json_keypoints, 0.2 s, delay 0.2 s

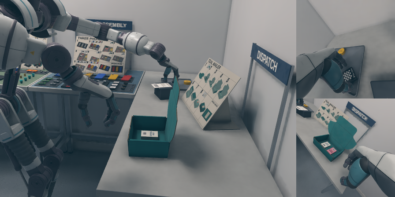R 483 -493 1050, 0 0 -100, 95 32 0, 36, tips 21 30 153, 30 86 154, 6 86 154. L 766 491 894, 0 0 -100, -74 -68 0, 65, tips 21 -15 153, 30 -100 155, 5 -101 155. Base. Camera 672 -1303 1447, -3 93 -36, 100 5 4
{"right": {"points": [482.7, -492.7, 1169.5, 456.6, -501.5, 1049.4, 509.5, -483.7, 1049.6], "thumb": [21.3, 29.9, 153.3], "index": [30.0, 85.8, 154.3], "middle": [5.6, 86.3, 154.3]}, "left": {"points": [765.7, 491.2, 1014.5, 734.3, 462.4, 894.5, 796.9, 519.8, 894.4], "thumb": [21.2, -15.2, 153.4], "index": [29.7, -100.4, 154.9], "middle": [5.5, -100.7, 154.8]}, "base": [0.0, 0.0, 0.000]}

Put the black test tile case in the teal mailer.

{"right": {"points": [482.6, -492.7, 1169.7, 456.4, -501.5, 1049.6, 509.5, -483.7, 1049.8], "thumb": [21.7, 29.8, 153.3], "middle": [5.7, 86.8, 154.3]}, "left": {"points": [764.8, 490.9, 997.0, 733.5, 462.0, 877.0, 796.4, 519.6, 877.0], "thumb": [21.3, -15.3, 153.4], "index": [29.7, -100.3, 154.9], "middle": [5.5, -100.4, 154.8]}}
